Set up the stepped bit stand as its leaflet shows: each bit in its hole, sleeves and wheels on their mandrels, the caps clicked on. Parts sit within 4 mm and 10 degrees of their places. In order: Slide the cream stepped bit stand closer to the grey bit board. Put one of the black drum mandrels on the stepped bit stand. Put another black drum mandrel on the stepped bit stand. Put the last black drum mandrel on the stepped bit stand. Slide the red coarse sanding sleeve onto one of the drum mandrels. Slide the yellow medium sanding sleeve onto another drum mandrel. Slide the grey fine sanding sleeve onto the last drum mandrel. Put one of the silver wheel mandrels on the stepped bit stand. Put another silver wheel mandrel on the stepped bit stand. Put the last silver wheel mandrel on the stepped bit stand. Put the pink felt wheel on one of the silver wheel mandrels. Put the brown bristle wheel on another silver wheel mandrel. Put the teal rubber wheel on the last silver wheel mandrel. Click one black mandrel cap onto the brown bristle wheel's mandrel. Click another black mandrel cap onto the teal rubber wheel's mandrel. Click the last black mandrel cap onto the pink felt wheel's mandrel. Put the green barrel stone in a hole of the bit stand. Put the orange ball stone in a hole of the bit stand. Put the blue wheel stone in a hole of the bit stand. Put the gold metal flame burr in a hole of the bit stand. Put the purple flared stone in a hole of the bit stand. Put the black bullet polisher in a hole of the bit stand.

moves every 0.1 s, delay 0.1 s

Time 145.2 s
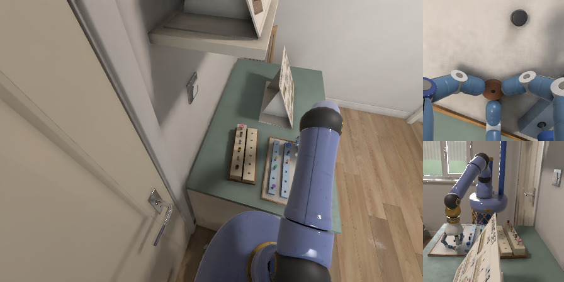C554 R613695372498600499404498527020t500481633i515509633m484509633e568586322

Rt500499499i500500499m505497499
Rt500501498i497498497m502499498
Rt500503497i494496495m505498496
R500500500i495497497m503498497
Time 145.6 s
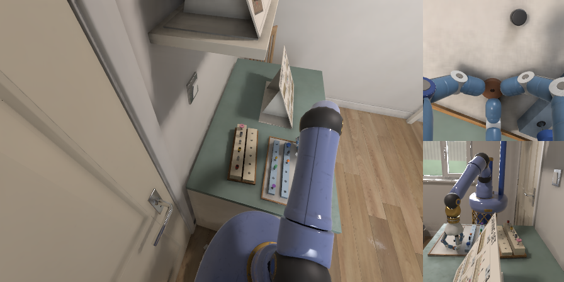C554 R613695372498600499404498527019t500481632i515509633m486508632e568586322

R500498500t500502499m502499498
R500494500i496497498
R500490500
R500488500
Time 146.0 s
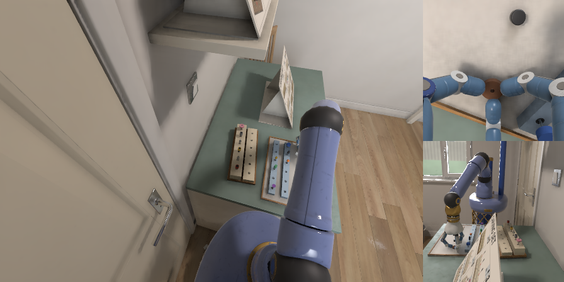C554 R613693372498600499404498527018t500481632i514509633m486508632e568585321

R500486500
R500486500
R500491500
R500497500
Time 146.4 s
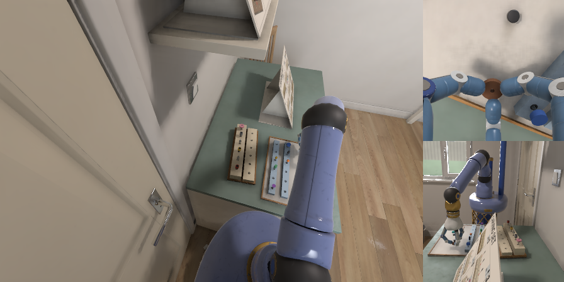C554 R613688373498600499404498527018t500481632i514509633m486508632e567582320

Re497502502
hold
hold
hold
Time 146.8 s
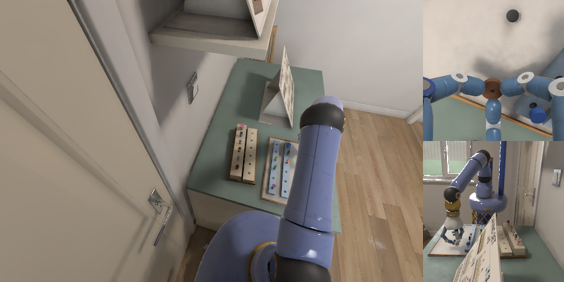C554 R613688372498600499404498527018t500481632i514509633m486508632e566582320

hold
hold
R501500499
Rt500503499i496497497m502499500
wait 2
R497493499
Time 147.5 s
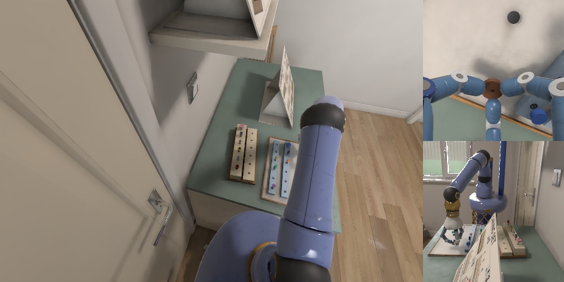C554 R613688372498600499404498527018t500481633i514509633m486508633e567582320

R491486498
R479481495500499500500
R466480493
R457481491500498500500
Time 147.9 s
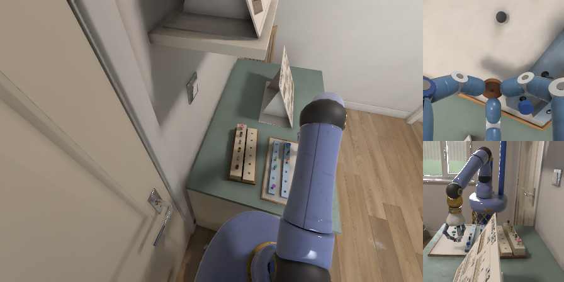C554 R606681371498600500403498526018t500481633i514509633m486508633e560573317

R452484489t500503498i496495497m503499498
R449486488499498500500e466475487
R448488489i495495496e466479486
R449489490499498500500m503498498e470481485
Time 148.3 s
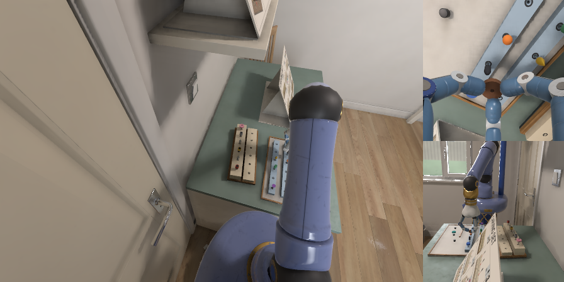C554 R585675366499600500403499523018t500481633i514508633m486508633e546561311

R448489490499498501500t500504497e472483484
R449490490e474485484
R451491490499498500500e475487483
R450492489t500503498i496496497e476488483
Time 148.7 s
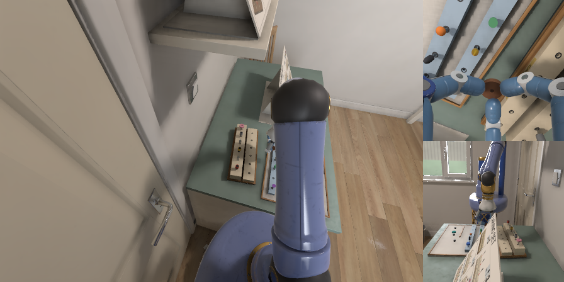C554 R562670362498600500402498521018t500481632i514508633m486508633e534554303

R449493489500498501500m502499499e477489483
R449495489500498501500
R451498490
R460503491499499500500
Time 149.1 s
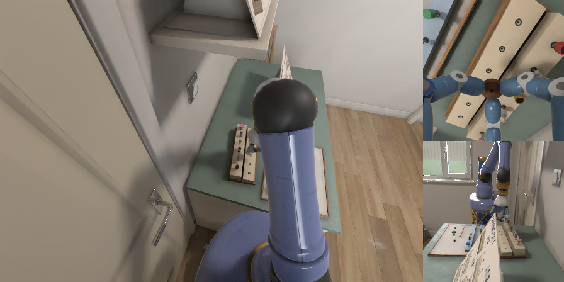C554 R540668357498600500402498518018t500481632i514508633m486508633e524550296

R471508493
R485511496500499501500
R494511499500499501500
R499508500
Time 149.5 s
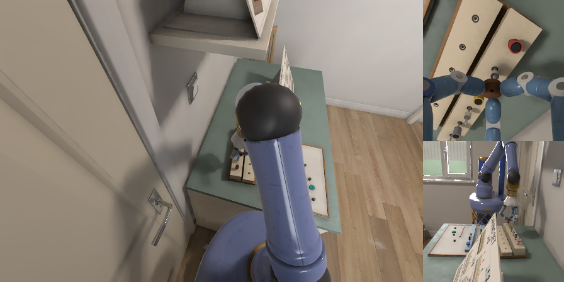C554 R529671354498600500401498517018t500481632i514508633m486508633e520551296

R500505500
hold
hold
hold
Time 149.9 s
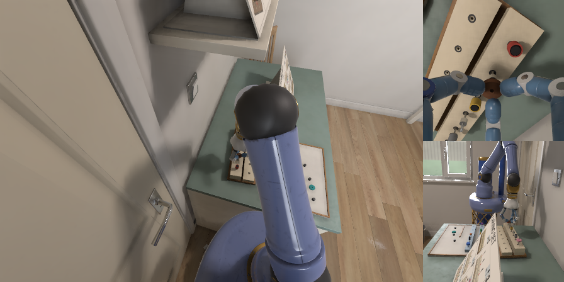C554 R529673354498600499401498517018t500481632i514508633m486508633e520552297

R500500501
hold
R499501501
R500502501
Ri497497498
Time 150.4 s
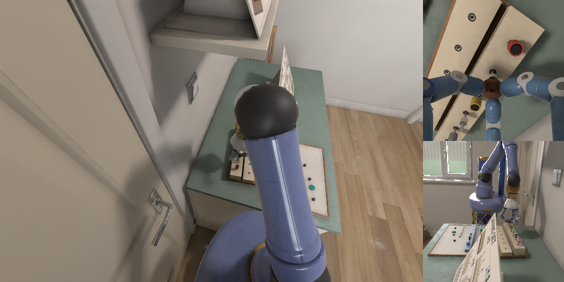C554 R529674355498600499401498517018t500481632i514508633m486508633e520552297

R500502500
R500502499
R500503500
R500503500
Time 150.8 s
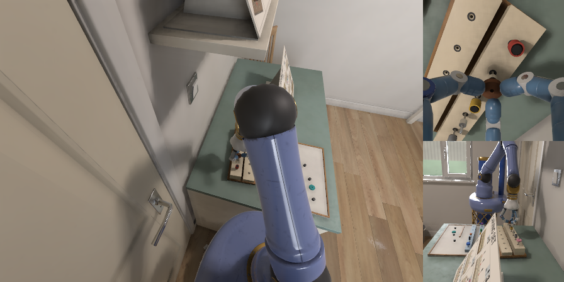C554 R529675355498600499401498517018t500481632i514508633m486508633e520553298

R500503500
R500504500
R500504500
R500504500
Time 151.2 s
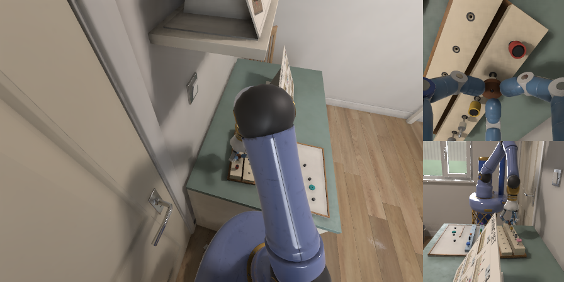C554 R529677355498600499401498517018t500481632i514508633m486508633e520554299

R500504500
hold
R500500500
hold
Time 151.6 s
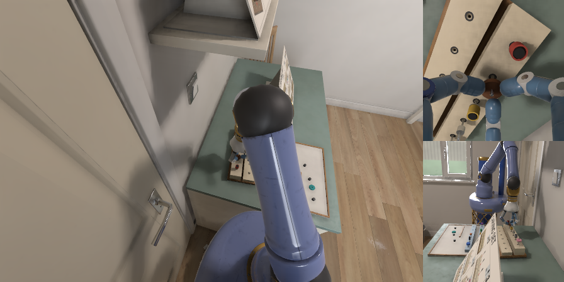C554 R529678355498600499401498517018t500481632i514508633m486508633e520554300

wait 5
Rt500501499i499498499m501499499
Rt500499500i501500500m499500500
Ri501501500m499501500
Rt500498500i502501500m498501500
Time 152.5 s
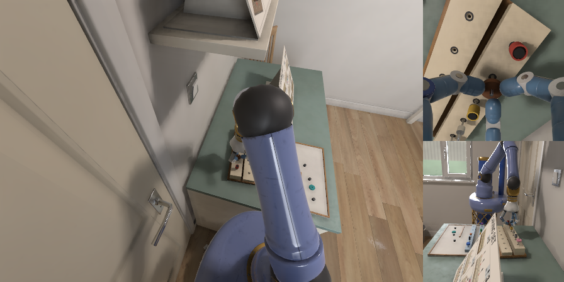C554 R529678355498600499401498517019t500480632i514508633m486508633e520554300

Rt500497500i503502500m497502500
Rt500494500i507504500m493504500
Rt500496500
Ri504502500
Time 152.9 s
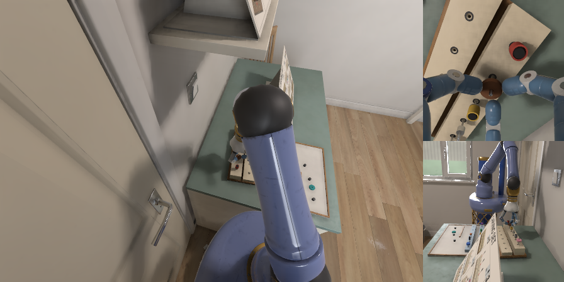C554 R529678355498600499401498517029t500476632i519511633m481511633e520554300

hold
R501499500
R502494499
R504486499
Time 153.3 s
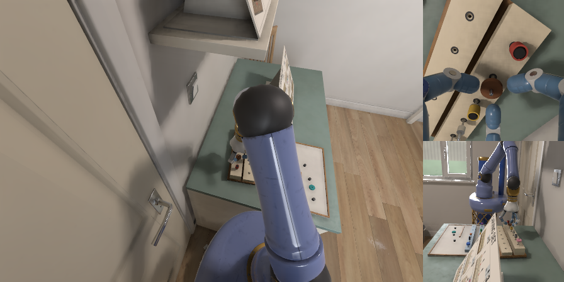C554 R529677355498600499401498517034t500475632i522512633m478512633e520553299

R515484495500499500500
R529488489500498500500i501501500
R541494485500498500500m499501500
R548499483499498500500
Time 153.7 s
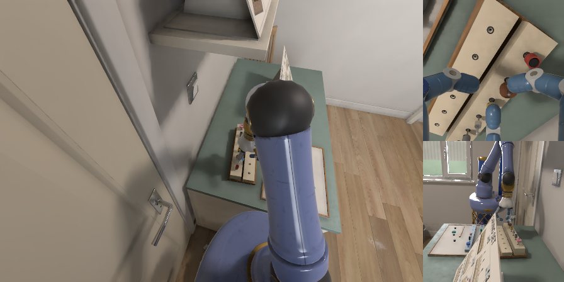C554 R541672350498600500401498514035t500475632i522513633m478512633e527549296

R550503482499497500500e523496501
R550506482500497499500
R550507481500497499500
R551508481500497500500
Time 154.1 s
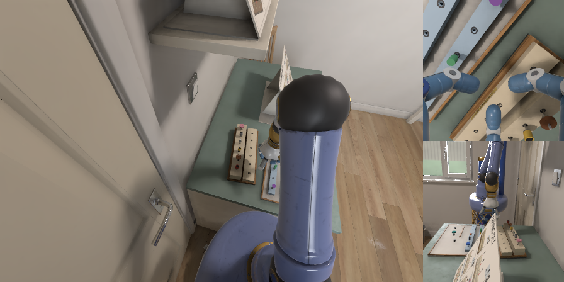C554 R563674342498600499401498510036t500475632i523513633m477513633e539547296

R550508482500497500500
R549508483
R550509482500498499500e527506505
R551510482500497499500
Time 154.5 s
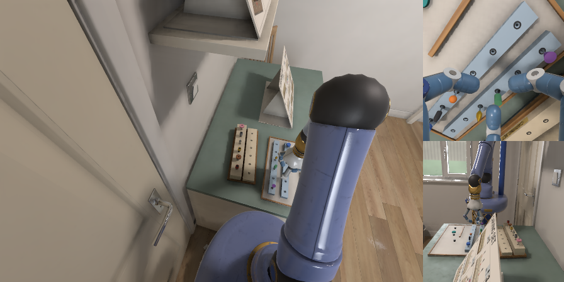C554 R585678334498600499400498506036t500475632i523513633m477513633e553549298

R550511482500497499500
R548514482500497500500
R541517485500498500500
R533519489500499499500
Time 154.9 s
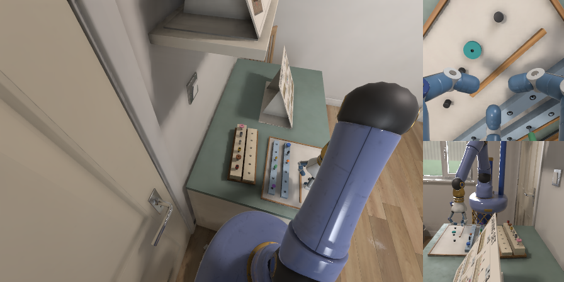C554 R606684327497600499400497501036t500475632i523513633m477513633e568554299

R521517493500499499500
R509514497
R502508499
hold
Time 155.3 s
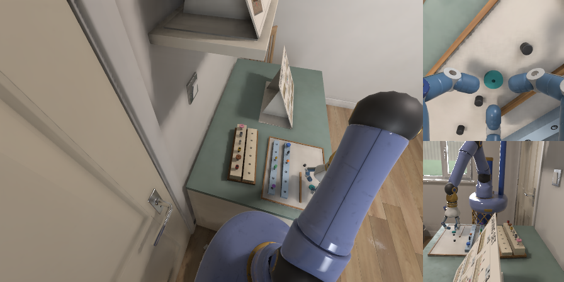C554 R611690325498600499400498500036t500475632i523513633m477513633e575559301

hold
hold
R500505500
R500510500e502507506
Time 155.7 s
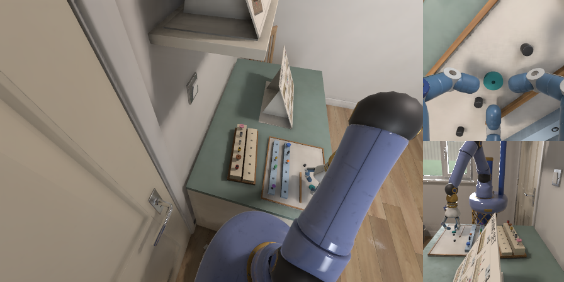C554 R611691325498600499400498501036t500475632i523513633m477513633e575559301

R500510500
R500507501
R501505500
R501503500
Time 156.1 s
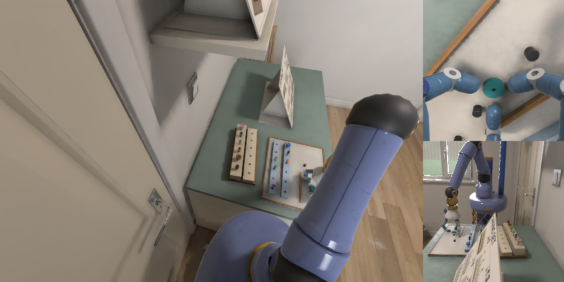C554 R612695325498600499400498501036t500475632i523513633m477513633e576562303

R500502500
hold
hold
Rt500503501i497498500m503498500
Rt500505501i495497500m505497500
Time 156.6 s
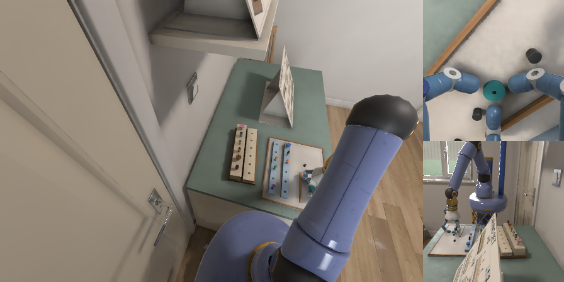C554 R612696325498600499400498501036t500475632i523513633m477513633e576562303

Rt500505500
Rt500504500i495497500m505497500
Rt500503500i495497500m505497500
Rt500503500i495497500m505497500
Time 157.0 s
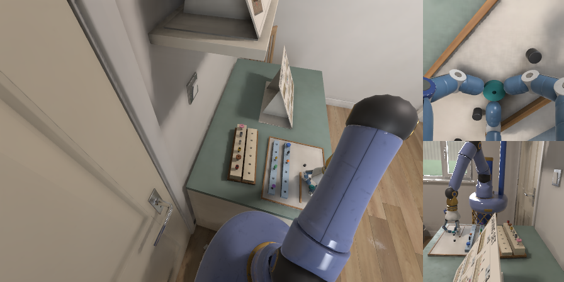C554 R612696325498600499400498501023t500481633i517510633m483510633e576562303

Rt500504499i495497499m505497499
Rt500500499i498499499m502499499
Rt500502498i496498497m504498497
Ri495497496m505497496
R500499500t500503498
R500497500
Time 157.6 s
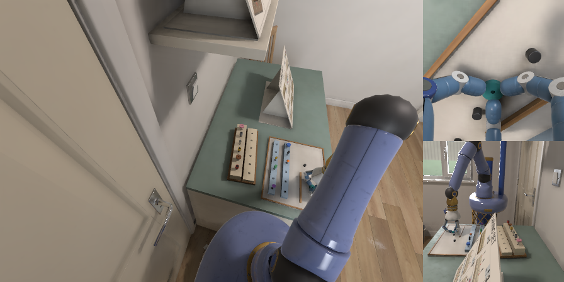C554 R612695325498600499400498501018t500482632i515508633m485508633e576562303

R500495500
R500491500
R500488500
R500487500
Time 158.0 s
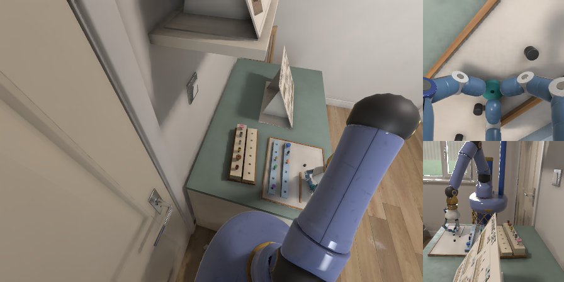C554 R612692325498600499400498501018t500482632i514508633m485508633e575559302

R500487500
R500491499
hold
hold
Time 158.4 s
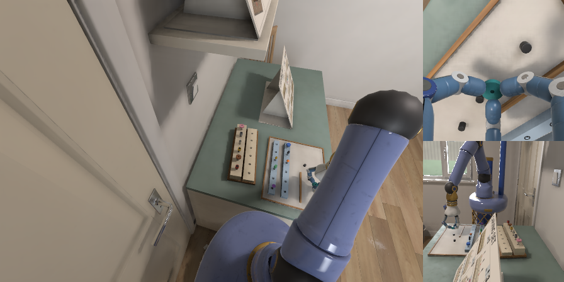C554 R612688325498600499400498501018t500482632i514508633m485508633e573557300

hold
R496495503
R490489507
R480486513500501500500
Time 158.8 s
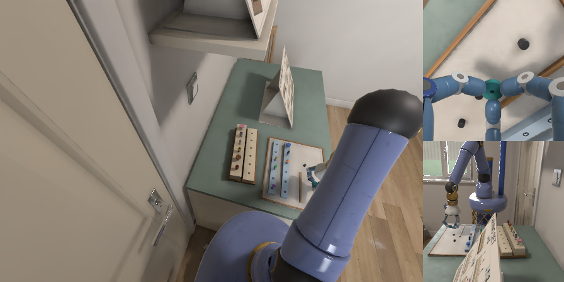C554 R609686326498600499400498501018t500482632i514508633m485508633e571556300

R471485520500502500500
R464486524500502500500e468493504
R460487526500503500500
R458488528
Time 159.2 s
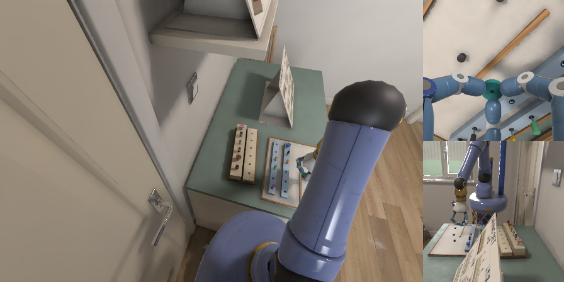C554 R594679336498600499400498504018t500482632i514508633m485508633e558552301

R459489528500502500500
R458489528500503501500
R458490529500503501500
R459490528500502500500e472503504
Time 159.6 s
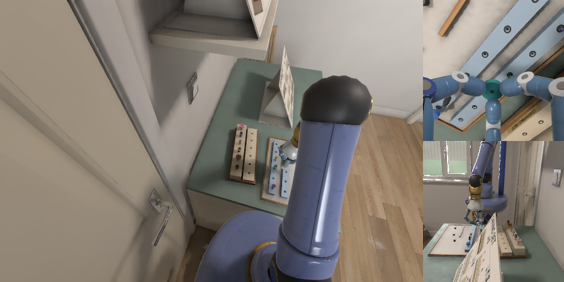C554 R576675349498600499400498508018t500482633i514508633m485508633e546552302

R459490528500502500500e472504504
R459490528500502501500e476505504
R459490528500503501500
R459491528500503500500
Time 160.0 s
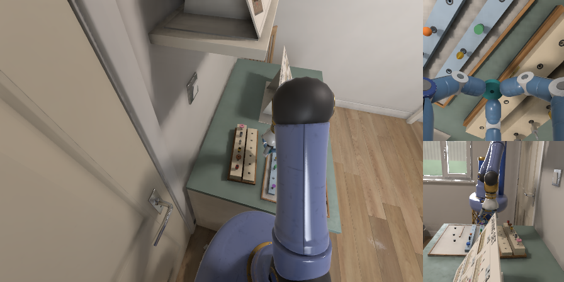C554 R558670361498600499401498512018t500482633i514508633m485508633e534554304

R458492528501502500500
R460495527501502500500
R461498527500502501500
R469505521500502501500
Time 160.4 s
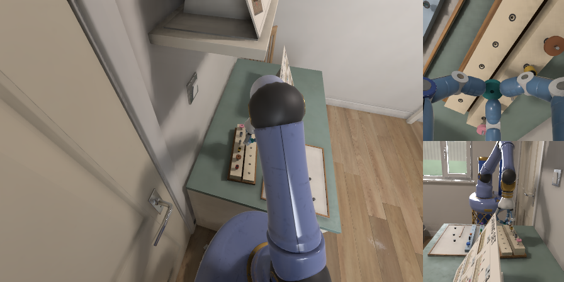C554 R540668374498600499401499515018t500482633i514508633m485508633e526559307

R478510515
R488510508e491511506
R496509503
R499507500
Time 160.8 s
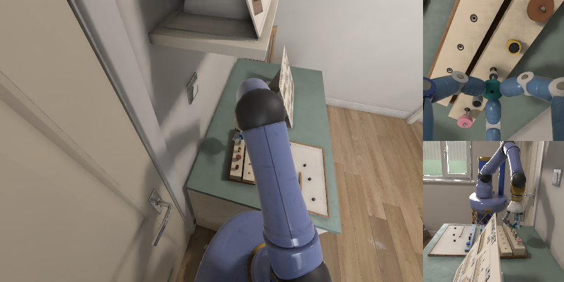C554 R533672378498600499401498516018t500482633i514508633m485508633e522564310

R501505499
hold
R500501500
hold
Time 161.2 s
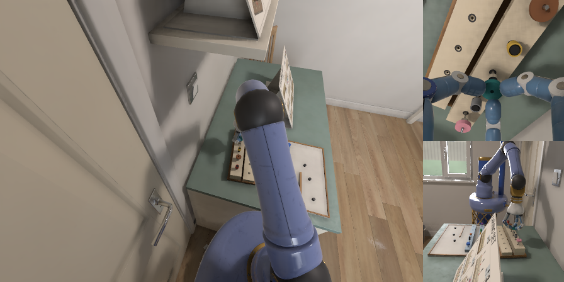C554 R533673378498600499401498516018t500482633i514508633m485508633e522565310

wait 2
R500500500
R499502500
R499503500i496496497m504497497
R500502500
